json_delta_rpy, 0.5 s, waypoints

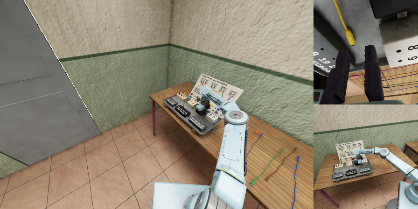R 694 -177 102, -19 -12 -97, 50 -86 0, 20. Base. Camera 25 190 742, 76 5 -65, 6 -100 0

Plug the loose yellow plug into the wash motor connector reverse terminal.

{"arm": {"position": {"x": -3.5, "y": 1.6, "z": -7.5}, "rotation": {"roll": 0.9, "pitch": 1.1, "yaw": -1.1}, "grip": 0.20}}
